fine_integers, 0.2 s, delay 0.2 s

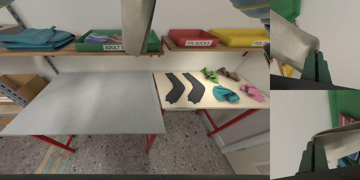R 584 -60 1355, 95 17 -26, -27 -1 -96, 3. L 593 35 1358, 86 -44 -24, 26 0 96, 3. Base. Head 0 46. Camera 200 0 1298, 70 0 -72, 0 -100 0
58417,-5985,135476,-14664,12771,-9252,277,59257,3464,135777,15294,10651,6880,304,0,0,0,16,7988

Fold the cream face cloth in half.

59148,-6067,138553,-14136,12119,-9844,0,59559,3345,138920,14808,10064,7538,0,0,0,0,16,7999
